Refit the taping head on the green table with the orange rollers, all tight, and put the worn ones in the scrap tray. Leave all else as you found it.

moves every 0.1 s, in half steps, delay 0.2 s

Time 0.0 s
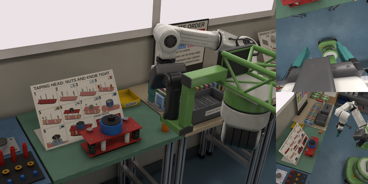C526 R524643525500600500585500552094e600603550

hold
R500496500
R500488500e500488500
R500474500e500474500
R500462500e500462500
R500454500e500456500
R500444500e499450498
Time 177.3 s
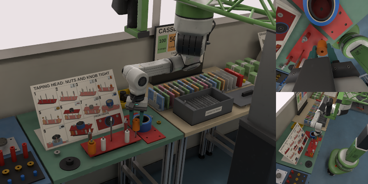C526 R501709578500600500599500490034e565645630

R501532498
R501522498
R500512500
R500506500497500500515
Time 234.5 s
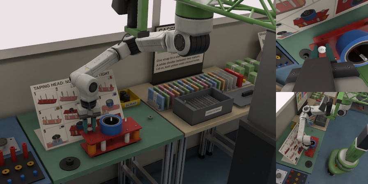C526 R448708563500600500598500518026e498626624

R501500498500610500500
R501500498500610500500e523542492
R501500498500610500500
R500500500500610500500
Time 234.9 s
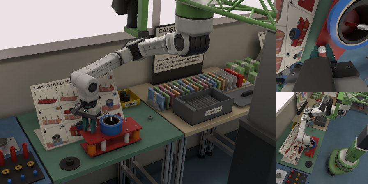C526 R448708563500600500582500443026e502633623

R500500500499610502500
R500500500499610502500e526548484
R500500500500610500500
R500500500500610500500
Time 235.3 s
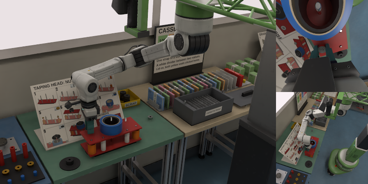C526 R448708563500600500517500402026e507642621

R500500500500604500500
R500498500500584500500
R500498500500560500500e514530483
R500498500500548500500
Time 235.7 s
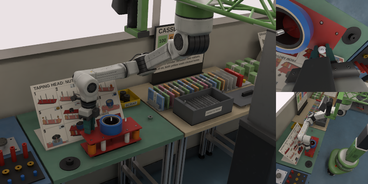C526 R448708563500600500445500416026e511650617

R500498500500546500500
R500498500500546500500
R500498500500544500500
R500498500500544500500e501502498
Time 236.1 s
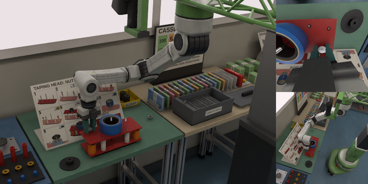C526 R448708563500600500419500441026e513655614

R500498500500544500500e498496503
R500498500500534500500
R500498500500524500500
R500498500500518500500
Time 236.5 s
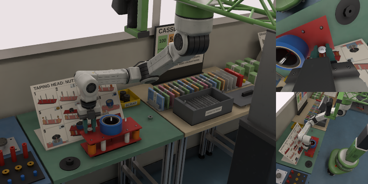C526 R448708563500600500405500469026e514656613

R500500500500496500500
hold
hold
hold
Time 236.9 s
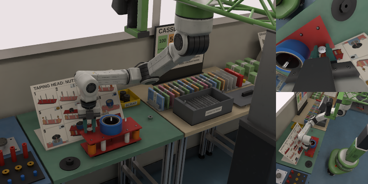C526 R448708563500600500404500474026e514656613

hold
R500500500500498500514
hold
hold
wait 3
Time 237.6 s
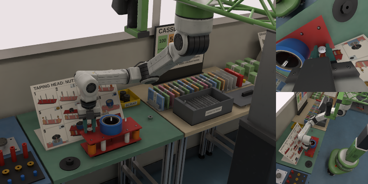C526 R448708563500600500404500473034e514656613

hold
hold
R501484498
R500466500e486474517
R500438500e474450530
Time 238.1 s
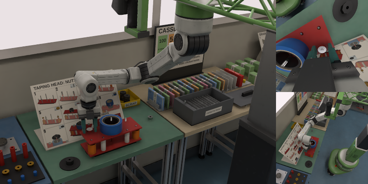C526 R448707563500600500404500472040e513656613

R500418500e464428541
R503418502500496500500e468426538
R510432507500490500500e481428538
R525452520498478499500e505446538
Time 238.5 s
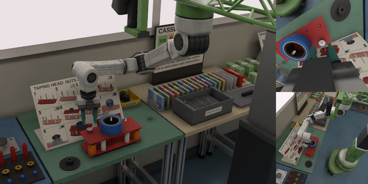C526 R448693563500600500404500471040e507643621

R541470536498464499500
R558488553500446500500
R574502565500432500500
R586518576500422500500
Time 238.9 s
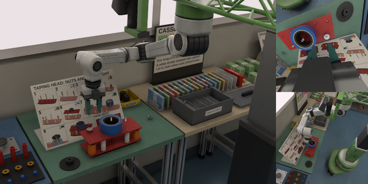C526 R456686570500600500415500448040e513634630

R591528579500416500500
R593534580501414498500e627470539
R593536580501414498500e629474525
R591538582500414500500
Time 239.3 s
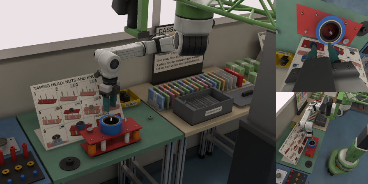C526 R474691587500600500458500409040e538627640

R591538582500414500500
R591538582501414498500
R593540580501414498500
R593544580500416500500
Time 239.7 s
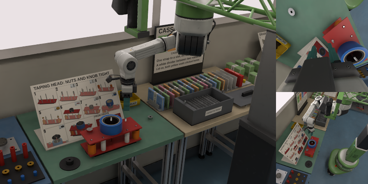C526 R493699604500600500518500402040e563617643

R589548578500418500500
R581554572500424500500e563464488
R571560565500432500500e544486487
R556562549500446500500
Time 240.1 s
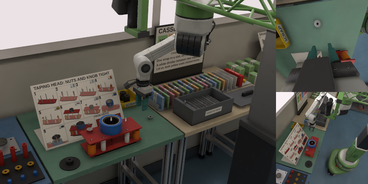C526 R512710620500600500569500428040e579607641

R538562532500462500500
R520552517500480500500
R507540507e507538490
R502520501e509528491
